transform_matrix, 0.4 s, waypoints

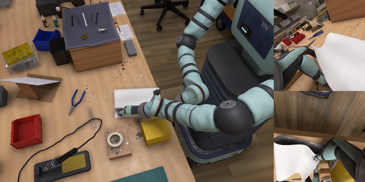R 468 42 777, 84 -48 -27, -3 44 -90, 0, tips 11 35 106, 18 42 106, 2 39 106. L 577 28 762, -4 -27 -96, -95 30 -5, 81, tips 14 8 103, 18 -89 104, 3 -90 105. Camera 669 473 1602, -14 -55 -83, -96 27 -1
right matrix: -0.547 -0.033 0.836 0.468 -0.758 0.443 -0.479 0.042 -0.355 -0.896 -0.267 0.777; gripper: 0.000; thumb: 0.011 0.035 0.106; index: 0.018 0.042 0.106; middle: 0.002 0.039 0.106
left matrix: -0.306 -0.951 -0.035 0.577 -0.914 0.304 -0.268 0.028 0.266 -0.050 -0.963 0.762; gripper: 0.081; thumb: 0.014 0.008 0.103; index: 0.018 -0.089 0.104; middle: 0.003 -0.090 0.105

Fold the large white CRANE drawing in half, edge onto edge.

right matrix: -0.546 -0.035 0.837 0.468 -0.757 0.447 -0.476 0.043 -0.357 -0.894 -0.271 0.774; thumb: 0.015 0.056 0.098; index: 0.016 0.027 0.100; middle: 0.004 0.033 0.102
left matrix: -0.308 -0.951 -0.030 0.577 -0.914 0.305 -0.268 0.028 0.264 -0.055 -0.963 0.759; thumb: 0.011 0.006 0.104; middle: 0.003 -0.090 0.106
